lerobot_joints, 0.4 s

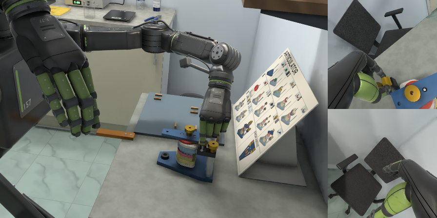R joints 149 61 -96 113 -84 114 -105, 357 -310 379, 0 0 -100, 86 -51 0, 96, tips 15 -12 123, 21 106 124, 4 106 125, -13 107 122, -28 104 102. L joints 93 24 -85 65 119 -72 -51, 553 41 133, -3 -1 -100, -1 100 -1, 6, tips 15 -32 124, 15 -62 125, 7 -45 63, -10 -43 56, -22 -42 51. Torso joints 380. Base. Camera 583 -726 645, -16 85 -49, 97 22 7
{"right_j1.pos": 148.6, "right_j2.pos": 60.9, "right_j3.pos": -95.7, "right_j4.pos": 113.0, "right_j5.pos": -83.7, "right_j6.pos": 114.2, "right_j7.pos": -105.3, "right_grip.pos": 100, "right_thumb_x.pos": 15.0, "right_thumb_y.pos": -12.0, "right_thumb_z.pos": 123.1, "right_index_x.pos": 21.1, "right_index_y.pos": 105.7, "right_index_z.pos": 124.2, "right_middle_x.pos": 4.0, "right_middle_y.pos": 106.2, "right_middle_z.pos": 125.3, "right_ring_x.pos": -12.5, "right_ring_y.pos": 106.7, "right_ring_z.pos": 121.6, "right_little_x.pos": -28.1, "right_little_y.pos": 104.4, "right_little_z.pos": 102.2, "left_j1.pos": 92.6, "left_j2.pos": 23.5, "left_j3.pos": -84.8, "left_j4.pos": 64.9, "left_j5.pos": 119.1, "left_j6.pos": -72.5, "left_j7.pos": -50.6, "left_grip.pos": 7, "left_thumb_x.pos": 15.1, "left_thumb_y.pos": -31.9, "left_thumb_z.pos": 123.7, "left_index_x.pos": 15.4, "left_index_y.pos": -61.5, "left_index_z.pos": 124.9, "left_middle_x.pos": 6.7, "left_middle_y.pos": -44.9, "left_middle_z.pos": 62.9, "left_ring_x.pos": -10.2, "left_ring_y.pos": -43.1, "left_ring_z.pos": 55.7, "left_little_x.pos": -22.0, "left_little_y.pos": -42.0, "left_little_z.pos": 51.1, "t1.pos": 379.8, "forward.pos": 0.0, "left.pos": 0.0, "turn_left.pos": 0.0}

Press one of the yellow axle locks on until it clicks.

{"right_j1.pos": 148.6, "right_j2.pos": 60.9, "right_j3.pos": -95.7, "right_j4.pos": 113.0, "right_j5.pos": -83.7, "right_j6.pos": 114.2, "right_j7.pos": -105.3, "right_grip.pos": 100, "right_thumb_x.pos": 14.9, "right_thumb_y.pos": -11.9, "right_thumb_z.pos": 123.1, "right_index_x.pos": 21.1, "right_index_y.pos": 105.6, "right_index_z.pos": 124.3, "right_middle_x.pos": 3.9, "right_middle_y.pos": 106.2, "right_middle_z.pos": 125.3, "right_ring_x.pos": -12.6, "right_ring_y.pos": 106.7, "right_ring_z.pos": 121.6, "right_little_x.pos": -28.2, "right_little_y.pos": 104.3, "right_little_z.pos": 102.2, "left_j1.pos": 92.8, "left_j2.pos": 23.6, "left_j3.pos": -86.6, "left_j4.pos": 65.0, "left_j5.pos": 120.2, "left_j6.pos": -71.3, "left_j7.pos": -51.2, "left_grip.pos": 0, "left_thumb_x.pos": 16.8, "left_thumb_y.pos": -46.0, "left_thumb_z.pos": 119.5, "left_index_x.pos": 17.7, "left_index_y.pos": -47.3, "left_index_z.pos": 119.9, "left_middle_x.pos": 6.7, "left_middle_y.pos": -45.1, "left_middle_z.pos": 63.1, "left_ring_x.pos": -10.4, "left_ring_y.pos": -43.4, "left_ring_z.pos": 55.4, "left_little_x.pos": -21.2, "left_little_y.pos": -41.2, "left_little_z.pos": 51.0, "t1.pos": 379.5, "forward.pos": 0.2, "left.pos": 0.0, "turn_left.pos": 0.0}
